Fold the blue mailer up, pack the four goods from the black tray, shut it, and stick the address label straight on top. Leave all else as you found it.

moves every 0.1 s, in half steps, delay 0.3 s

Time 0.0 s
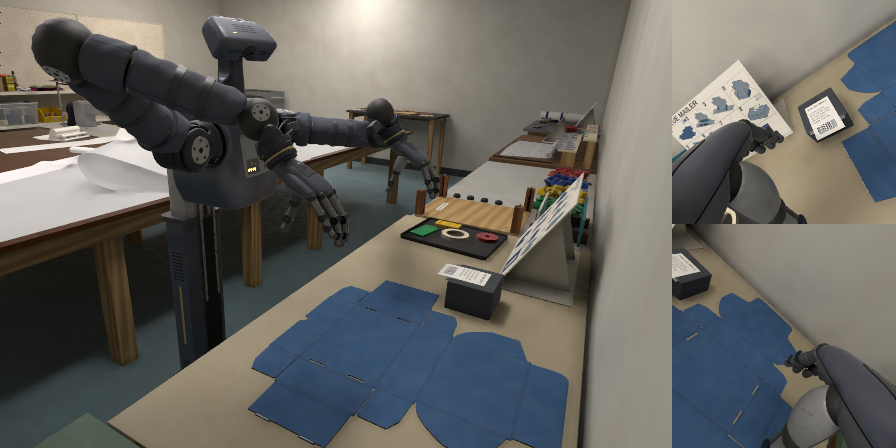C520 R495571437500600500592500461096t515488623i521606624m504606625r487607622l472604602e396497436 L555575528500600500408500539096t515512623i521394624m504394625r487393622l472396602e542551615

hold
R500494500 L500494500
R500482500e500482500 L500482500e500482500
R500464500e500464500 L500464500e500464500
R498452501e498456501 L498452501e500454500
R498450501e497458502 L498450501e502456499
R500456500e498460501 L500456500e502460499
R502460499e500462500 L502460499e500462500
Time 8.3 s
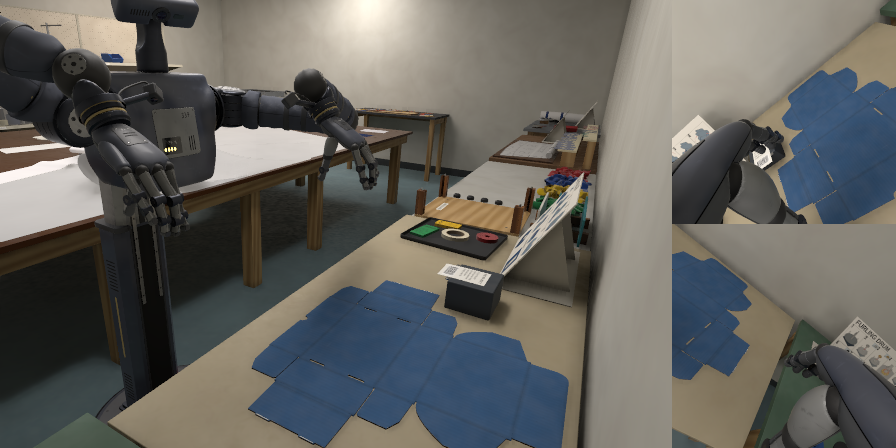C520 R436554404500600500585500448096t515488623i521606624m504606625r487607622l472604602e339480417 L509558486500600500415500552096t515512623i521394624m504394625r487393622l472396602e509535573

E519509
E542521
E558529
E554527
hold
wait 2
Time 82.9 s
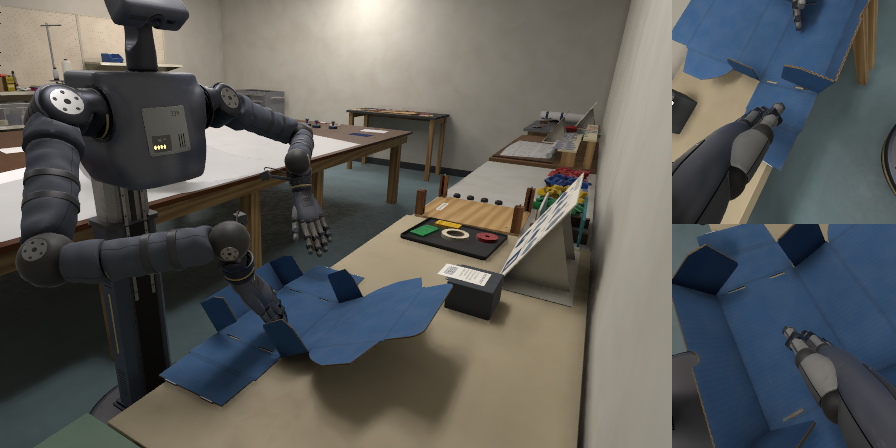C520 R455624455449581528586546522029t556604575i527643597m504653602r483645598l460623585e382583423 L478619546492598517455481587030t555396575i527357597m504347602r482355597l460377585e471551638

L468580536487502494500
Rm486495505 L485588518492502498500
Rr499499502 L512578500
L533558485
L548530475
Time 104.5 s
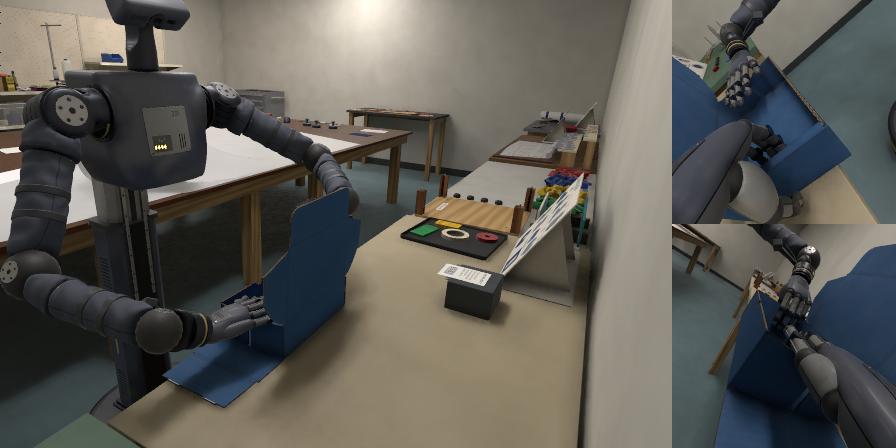C520 R460634443527588540563453561029t556604573i527643597m504653602r482645598l459626581e363596435 L493627494497600496554505584052t515478624i521412625m504412625r487416622l473425609e492567590

Rl498501496 L505504501t500498500l500501500
Rl499501496 Lt500495499i500505500m500502500r500501500l500492500
Rt503495506l501498504 L503504498503500501500t501484496i499512500m500506500r500503500
Rl502496508 L501502497t502473490i499519499m500509499r500504500
L500502493t503475489i499519498m500508499r500505499l500499500
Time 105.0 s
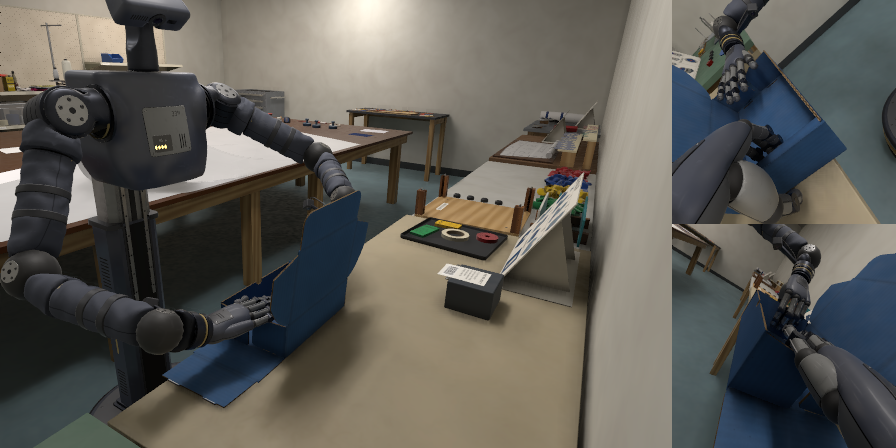C520 R460634443526588541564453561029t557604573i527643597m504653602r482645598l458628576e363596435 L494627496499600499554501584048t515475624i521412625m504412625r487415622l472423609e492566590

Rt501495506l501497505 L500502493t502481492i500519497m500510499r500505499l500501500
Rl501497504 L499500491500500500500t502483493m500508499r500505500
Rl501496505 Lt502483493i500510498m500507499r500504500l500501500
Rl500496505 Lt502482492i500508498m500506499r500504500l500501500
Rt506495504l499496504 L493500488t502482492i500508498m500505500r500504500
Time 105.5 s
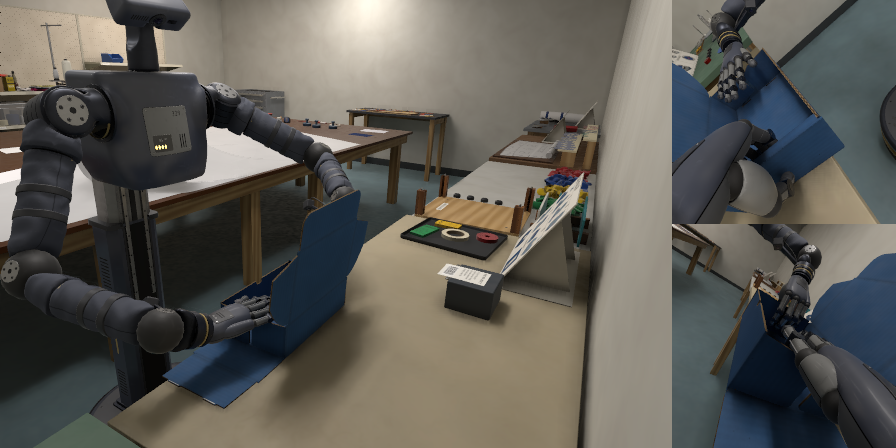C520 R460634443526588540563453561030t555603575i527643597m504653602r482645598l460625582e363596435 L494627496500600501554500584012t517455618i521431624m504425624r488422621l473417609e492566589

Rl499497504 Lt502481491i500509498m500504500r500504500l500501500
Rt506495503 Lt502480490i499510497m500503500r500504500l500501500
Li500507501m500507502
Rl498497503 Li502507500m499507501
Rt508495503l498496504 Li502507500
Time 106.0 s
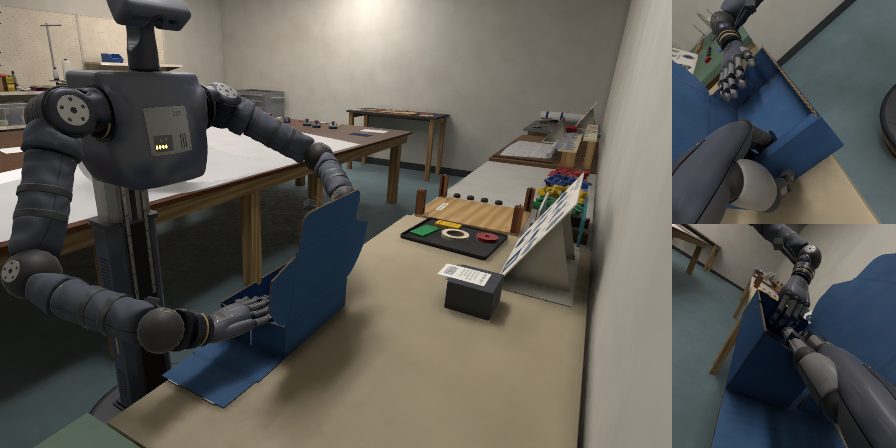C520 R461634443526588540563453562031t556603576i527643597m504653602r482645598l461623585e363596435 L495627496500600501554499584005t517452619i521433624m504432623r488428621l473418609e492566589

Rt507496503
Rl498498502 Lm500504499
Rt502497502l498498501 Li500506499
Rt499498502
Rt499499502l498499500
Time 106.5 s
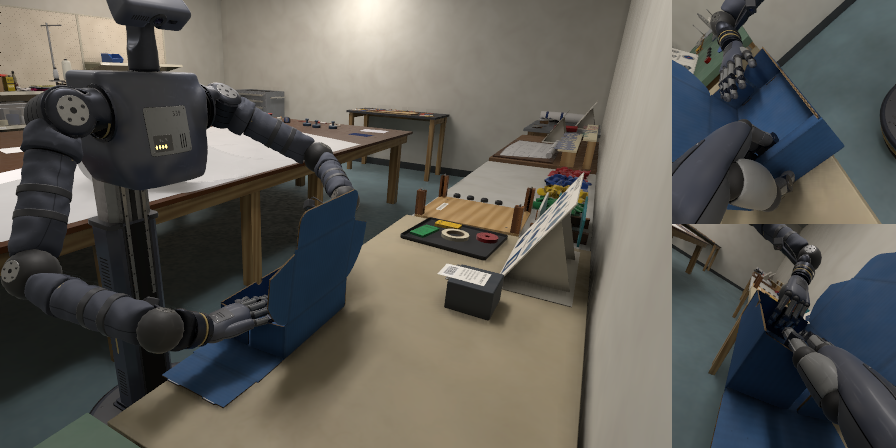C520 R461634443527588540563453562030t556603575i527643597m504653602r482645598l461621587e363596435 L495627496500600501554499584004t517454621i523434626m503435626r488430621l473419609e492566589

Rt502498503l499499501
Rt502498503
Rt499498504
Rl499499501
hold
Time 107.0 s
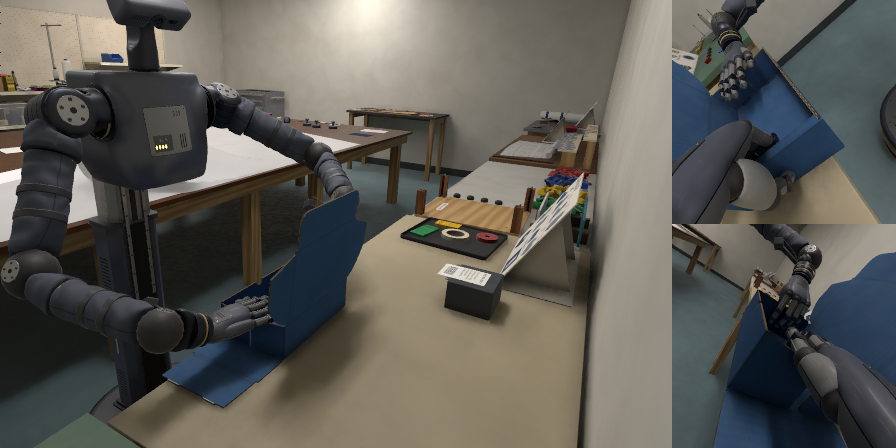C520 R460634443527588540563453562028t552605574i527643597m504653602r482645598l460621586e363596435 L495627496500600501554499584004t517454621i523434626m503435626r488430621l473419609e492566589

hold
R496520500l500500501
R496502500t500498504
R492480498499504503500l500501500
R486460492501510502500l500501499
R471448480502520503500t503500499
R456452470504530507500t504500498l501500499
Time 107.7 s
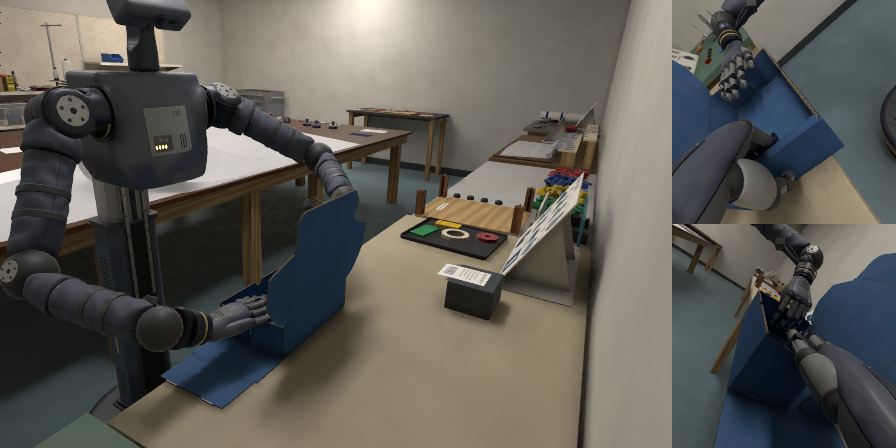C520 R460633443526588539564454562029t551604577i527643597m504653602r482645598l459622586e361596434 L494627495500600500554500584004t517452620i524433627m503434626r488430621l473419609e492566589

R452464468504536510500t504500498l501500500 L498500501
R459476467502536511500t502500498l501500500 Li499509498
R470488469498532515500t502500498l500499500
R477496474495528522500t501500499
R485500479491522527500l499503496
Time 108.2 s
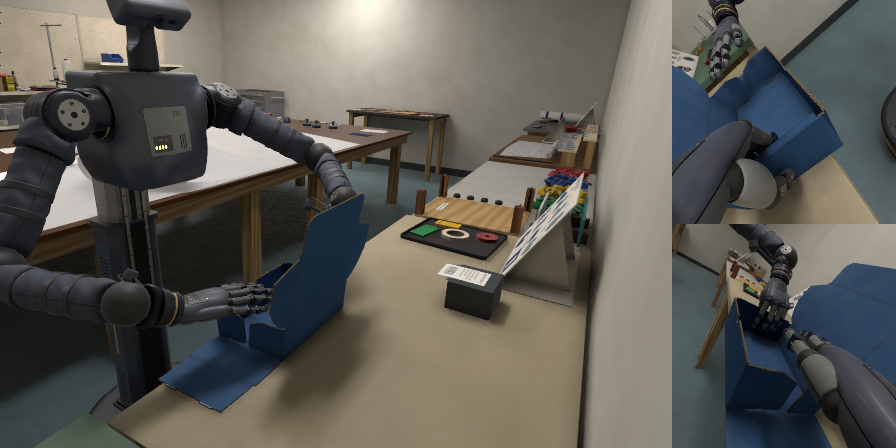C520 R451622437529589535577456546030t554603576i527643597m504653602r482645598l460621587e347593433 L494627495499600500554500584004t517451620i524432627m503433626r488430621l473419609e492566589

R491502485488518531500l499504495
R494502487486514532500
R494502487488514533500
R494502487488514533500
R495502484486514532500
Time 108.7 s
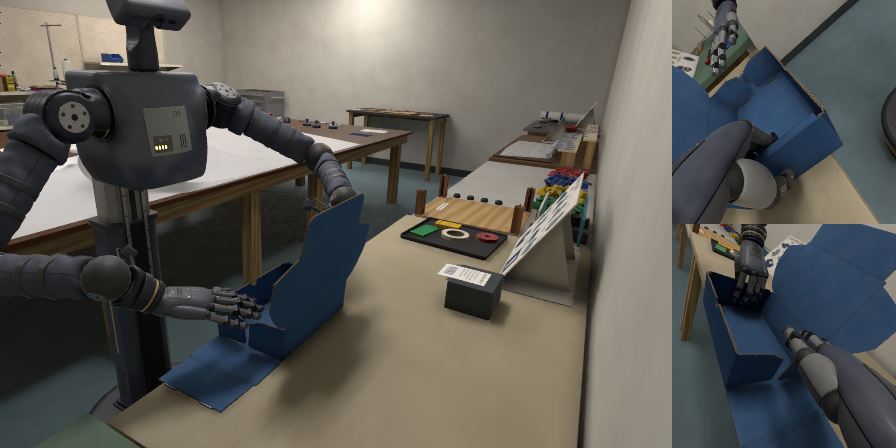C520 R445621430514597522595480526030t556604575i527643597m504653602r482645598l461620588e340586426 L494627495499600500554500584004t517451620i523432627m503433626r488430621l473419609e492566589

R493502481486516532500
R493504474487520529500
R500504462488524526500
R507504454490526525500
R513506445490526525500
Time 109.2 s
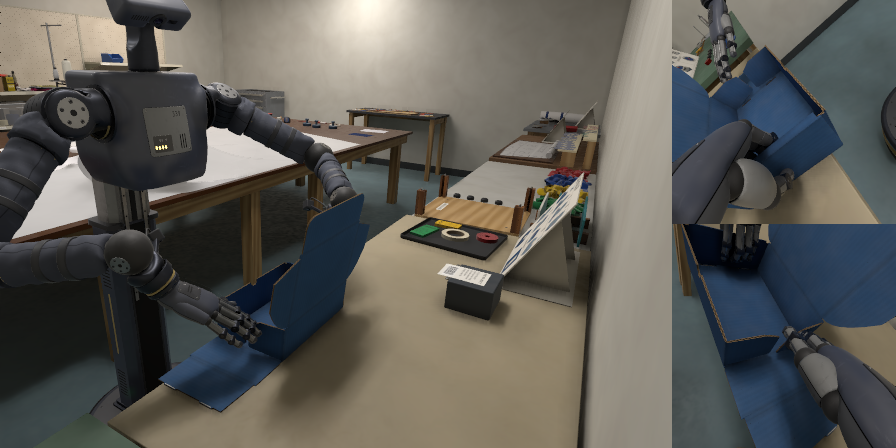C520 R442622425486599511598512512030t556604575i527643597m504653602r482645598l460620588e348583421 L494627495499600500554500584004t517451620i523432627m503433626r488430621l473419609e492566589

R515510444488526523500
R514522458492520517500
R506534475494510509500
R498536492497504502500
R490528503
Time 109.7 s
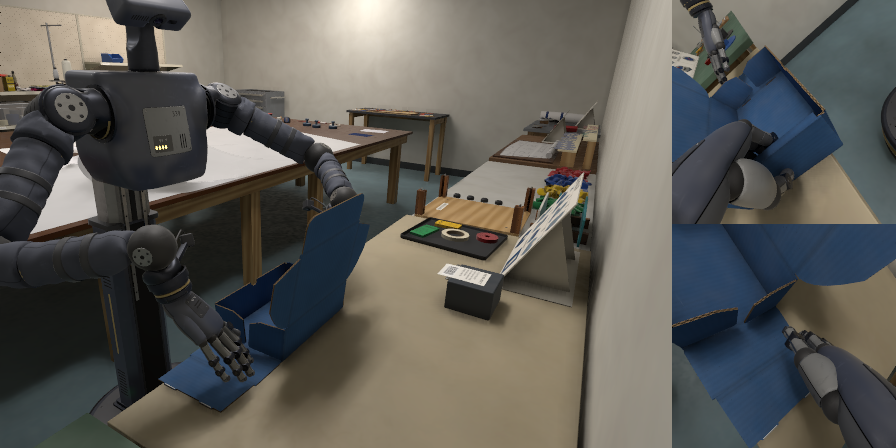C520 R443623413468594507594533489030t556604575i527643597m504653602r482645598l460620588e358582419 L494627495499600500554500584004t517451620i523432627m503433626r488430621l473419609e492566589

R488518507500500500500
R486508508
R490506506
Rm502498503
Rm502497504
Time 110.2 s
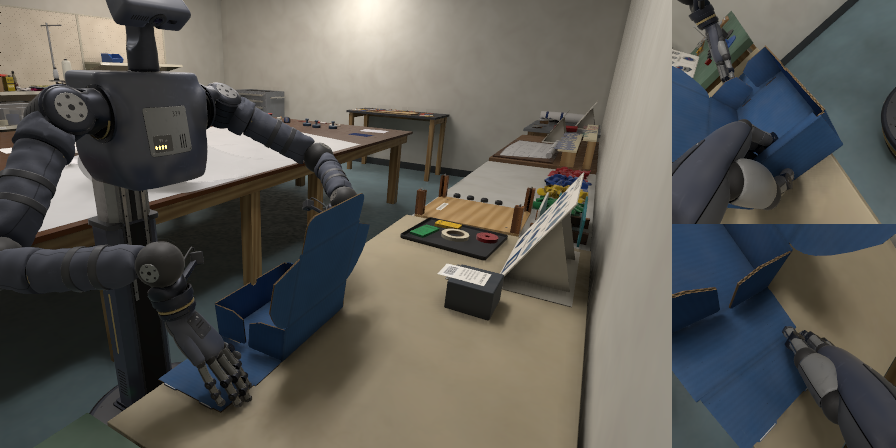C520 R443630410465593507592536483031t556604575i527643597m503655599r482645598l460620588e359583420 L494627495499600500554500584004t517451620i523432627m503433626r488430621l473419609e492566589

Rm502496505
R498504504m502495506
R500504512m502494507 L498500501
R499504522m502494507 L495500503
R501504528m503494508 L497500511
R499504529m503494507 L503500520
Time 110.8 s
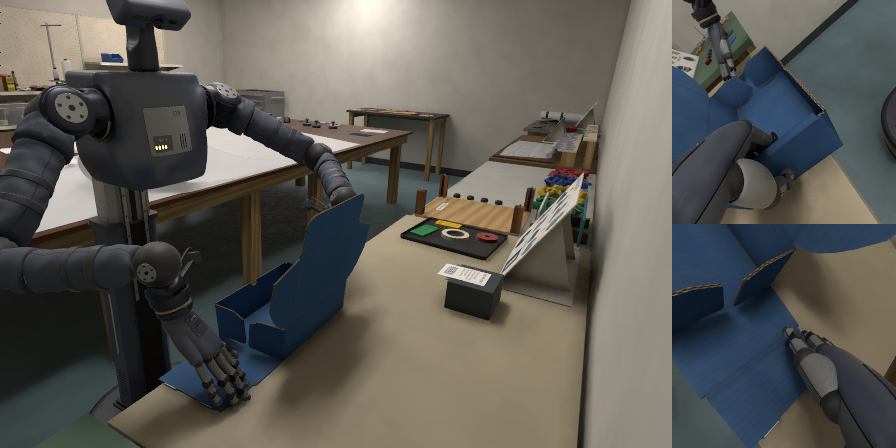C520 R442630411466594506592535482031t556604575i527643597m503656599r482645598l460621588e358583420 L494627495499600500554500584004t517451620i523432627m503433626r488430621l473419609e492566589

R499504529 L505500523
R499506529m504493507 L503500524
R501506528m504495505 L503500524
R501506528 L504500521
R499506529 L505500523
